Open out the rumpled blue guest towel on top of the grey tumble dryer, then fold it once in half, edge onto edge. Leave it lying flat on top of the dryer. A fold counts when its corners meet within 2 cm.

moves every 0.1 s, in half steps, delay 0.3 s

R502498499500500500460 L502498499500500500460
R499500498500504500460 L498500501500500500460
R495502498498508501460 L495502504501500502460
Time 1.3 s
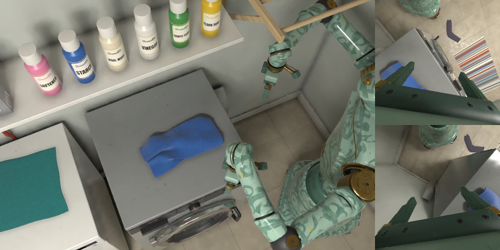C563 R574814455500600500465500406110e623766508 L533817359500600501464500407110e566782296

R486506497496516501464 L486504509501498504466
R479508495495524504500 L478504515503496507500
R474510495495530504500 L473506519503496507500
R472510494495532504500 L473508519503496507500
R471512492493534505500 L470508518504496509500
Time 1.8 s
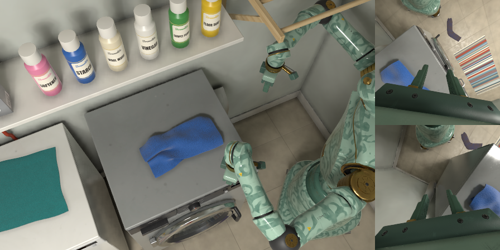C563 R571815454499600498454498411044e622768507 L530818361497600502466500406046e564783298

R471510492493534505500 L470508518504496509500
R472510494493534505500 L471508520504494509500
R470510494493534505500 L471508520504494509500
R472512494495534504500 L471508520504496509500
R472512494495534504500 L470506518504496509500
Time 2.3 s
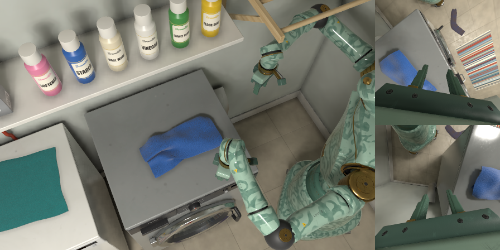C563 R563818452494600493429491430044e619772506 L521820366489599504470501405046e562785303

R469512492493534505500 L470506518504496509500
R469510492493534505500 L471506520502496510500
R472510494493534505500 L471508520502496510500
R470510494494534507500 L471508520504496509500
R472510494496534506500 L470506518504496509500
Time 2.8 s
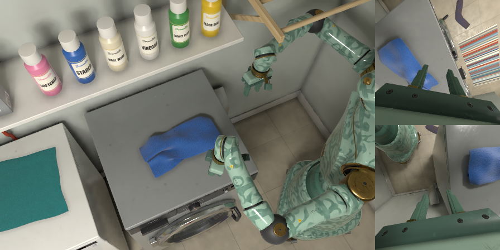C563 R554822450488599491411485457044e615777503 L513822371481598506474501404046e559788307

R472510494495534504500 L470506518504496509500
R470510494493534505500 L472508517504494509500
R470512494493534505500 L471508520504494509500
R470510494493534505500 L471506520504496509500
R471510496493534505500 L471506520504496509500
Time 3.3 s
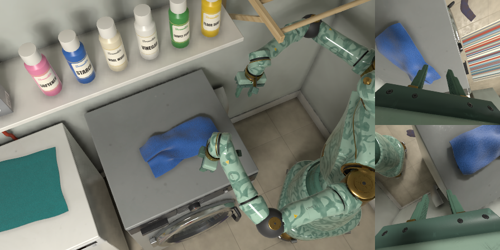C563 R546825448481598490403480489044e612781500 L505825377474596508478502403046e557790312

R472510494493534505500 L470506518504496509500
R472510494496534506500 L471506520504496509500
R472510494496532506500 L470506518504496509500
R471510496493534505500e487522483 L471508520504496509500
R471510496493534505500 L472508517504496509500
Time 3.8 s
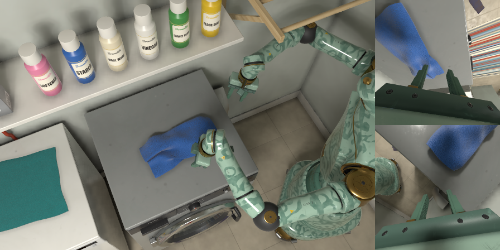C563 R538828447474596492405477522044e609784496 L496827382466594509482503402046e555793318

R473512495495534504500 L471506520504496509500
R473510495495534504500 L470504518504496509500
R471510496493534505500 L473506519504496509500
R471510496494532507500 L473506519504494509500
R473510495496532506500 L472506517504496509500
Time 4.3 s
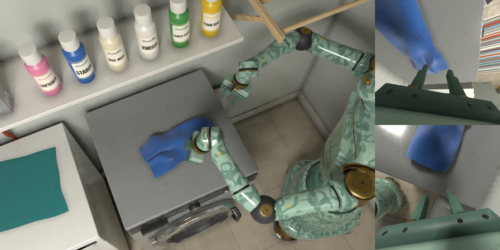C563 R530831445469595495418476552044e605789491 L488829387458590510485505401046e554795324

R479506495497526503500 L477504513501496508500
R486504497497518503500 L486502509502498506500
L493498505
R500500500 L499498503501500502500
R500498500500500500500
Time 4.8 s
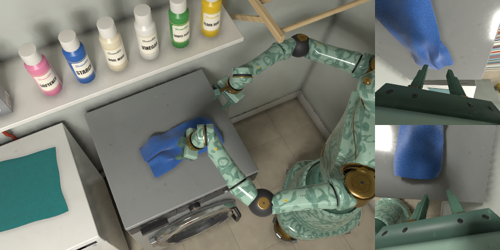C563 R523834444465594500435476573044e602791485 L481831391452587511489506401046e553797330

hold
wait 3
R502498499 L504498499
hold
L502498499
R502498499
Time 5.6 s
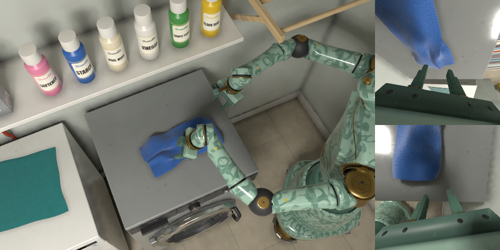C563 R523834444465594500436476573044e602791485 L481831391452587511489506401046e553797330

hold
L502496499
R502498499
R502496499e499504503 Le498508501
Re497506503
Re496508506 L500498500e494510500
Re496506506 Le493508498
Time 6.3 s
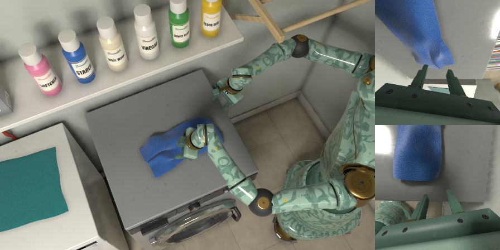C563 R523833444465594500436476573044e602791485 L481830391451587511489506401046e553797329

Re494508507 Le493512498
Re494510507 Le490514497
R500496500e492512507 Le490516497
Re490514508 L503498501e489518498
Re490514508 Le487520499
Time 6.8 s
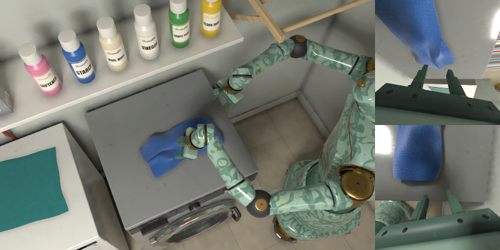C563 R523833444465594500436476573044e601794487 L481830391451587511489506401046e551801329

Re490514508 Le487522501
R502496499e490514508 L500496500e487520501
Re488516509 Le485520499
R502498499500502500500e488518509 Le485522499
R500498500e488516507 Le485522499
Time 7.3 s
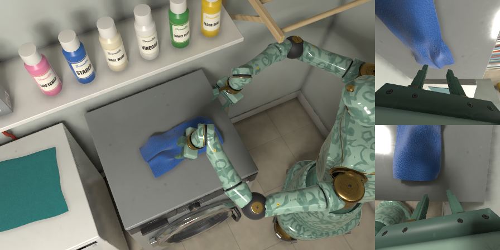C563 R523833444465594500436476573044e598798489 L481830391451587511489506401046e548806329

Re488516507 Le485522501
Re488516507 Le484522502
Re488516507 Le484520504
Re487518505 Le484522504
Re489518504 Le484520504
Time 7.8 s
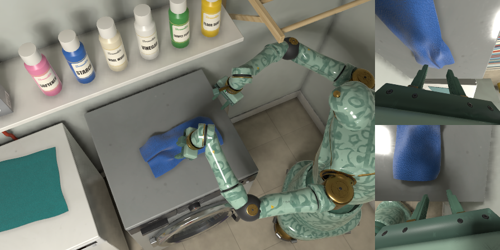C563 R523833444465594500437476574044e594802491 L481830391451587511489506401046e544812328

R500498500e489516504 Le486520503
Re489516504 Le486518503
Re488516502 Le487518505
Re490516502 L500500500e487518505
R502498499e490514502 Le487516505
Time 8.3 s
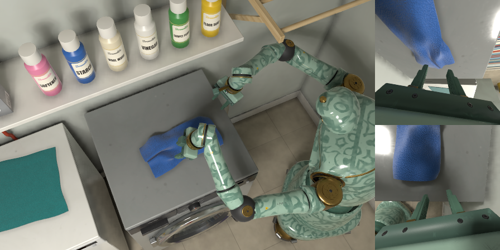C563 R523833444465594500437476574044e591807492 L481830391451587511488506401046e539818329

R502500499e490516502 Le487518505
R500500500e492514501 Le489516504
Re494512500
R502498499e494510500 L502498499e495508504
Re496508500 Le494510502
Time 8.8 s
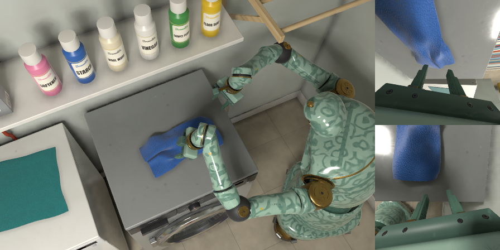C563 R523834444465594500437476574044e588811493 L481831391452587511489506401046e536822331

hold
R498502501e496506500 L498502501e495508504
L504498500e497504503
R502502499
hold
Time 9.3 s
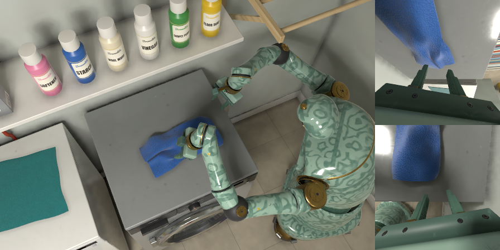C563 R523833444465594500437476574044e587813493 L481830391451587511489506401046e535824331

hold
L500500500
hold
R502498499500500500504 L500498500500500500508
R499502498498502501500 L494502502501498502500
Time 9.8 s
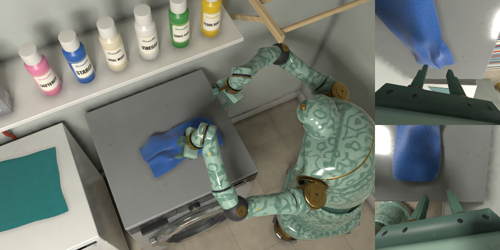C563 R523834444465594500437476574044e587813493 L481831391452587511489506401046e535824331

R495506498497508499500 L488506507499498503500
R486512497494516496500 L473514514498496505500
R478516493491524493500 L458520520497494508500
R474520493488530492500 L449524524497492510500
R473522491488532492500 L446526527497490510500
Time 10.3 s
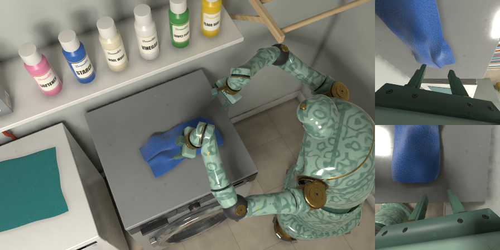C563 R521835444466594500441479578048e586814491 L478832393450586509490505401054e534825334

R473522491486532492500 L444524528496490512500
R473522491486532492500 L444526528496492512500
R473522491489532493500 L444524528496492512500
R472522489489532493500 L443524526496492512500
R473520491488530492500 L448522526498492511500
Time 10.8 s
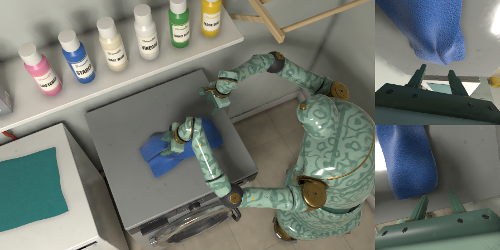C563 R513841442474597497465494594048e581818483 L463839400442582502498501400054e531830347

R473518491489528493500 L450522526498492511500
R479514491490524495500 L458518520497492510500
R487510494492516497500 L471510513498496507500
R495504498497508499500 L486502508500498506500
hold
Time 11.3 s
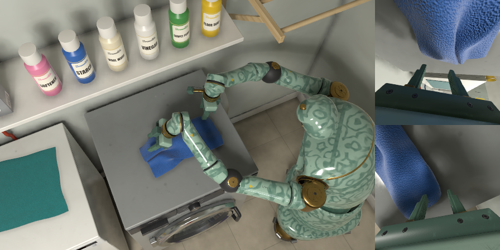C563 R506847439480598493492506600048e578821473 L449846406436577495506498400054e533831362

hold
hold
R499510498 L496510500
R498524494 L491522499
R497542493 L485538501
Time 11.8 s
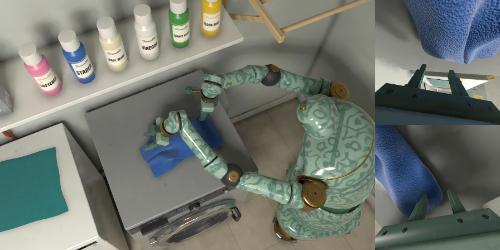C563 R505847439480598492495507600048e577821471 L447847408434575494507498400054e533831364

R499554492 L484548502
R500550494 L489546500
R499540496 L496536500
R499524498 L497522499
R502512499 L500510500
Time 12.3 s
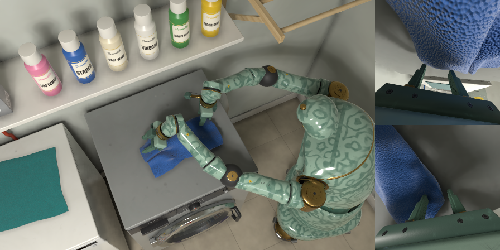C563 R504858437480598492495507600048e576828474 L443857408434575494507498400054e532836365

hold
R500512500
hold
hold
R500512500502500499490 L500504500499500498490
R500510500502500499490 L500504500499500498490
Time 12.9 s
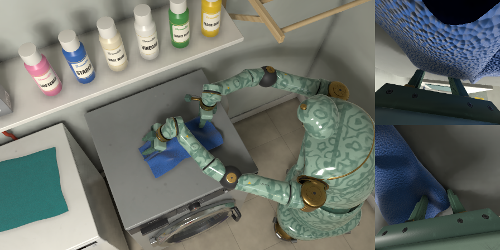C563 R504861437480598492496508600048e575830476 L443860408434575494507498400054e532838365

R500510500502500499490 L499504498500500500490
R500512500504500499490 L498504501500500500490
R500512500504500499490 L498504501502500499490
R500512500501500497490 L498504501502500499490
R500512500501500497490e497512497 L500504500502500499490
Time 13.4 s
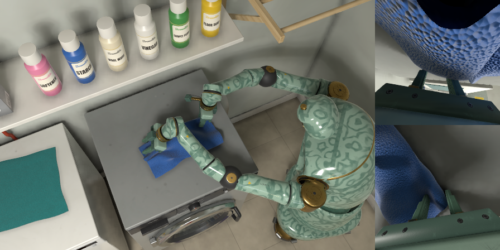C563 R504860437479597491496508600031e575830476 L443860407434575493507497400035e532838365

R498512501502500499490 L500504500499500498490
R498512501502500499490 L498504501499500498490
R498512501502500499490 L498504501500500500492
R500514500501500497490 L498506501502500499492
R500514500501500497490 L498506501502500499495
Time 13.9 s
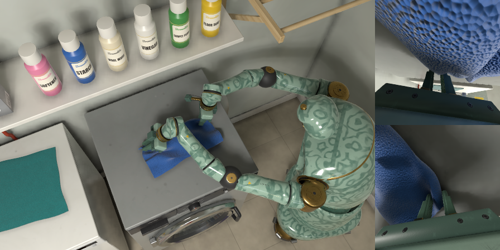C563 R504860437479597491496508600020e575831476 L443860408434575493507498400016e532838365

R500516500501500497492 L498506501499500498495
R500516500501500497492 L497506499499500498495
R500514500501500497494
R500514500501500497494
R500514500501500497495
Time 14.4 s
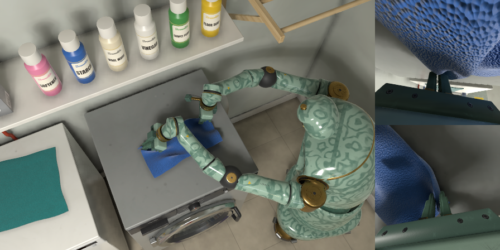C563 R504860437479597492496507600010e575831475 L443860408434575494507498400006e532838365

L497506499
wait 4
R502504499500498500500 L499496498500500500500
R503490497501496502500 L500484496503502501500
R505466496502496506500 L502464493505502502500
R509438495504494511500 L505442492508502503500
R512420493506494515500 L509426490511502507500e499468475
R514414491509492518500 L510416488512502508500
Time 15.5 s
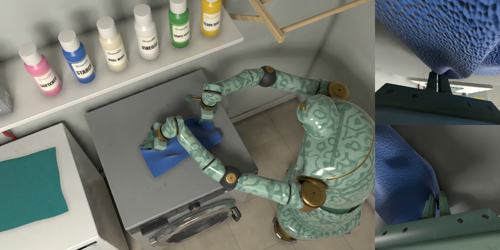C563 R504859437478597492494507600010e576829476 L443858408434575495506499400005e532837363

R513410489512492521500 L511410483514500508500
R516402485515490522500 L513402482514500510500
R517398483516490524500 L514396480515500511500
R518396480516492526500 L516394479518500513500
R517396483516492526500 L513396478518500513500
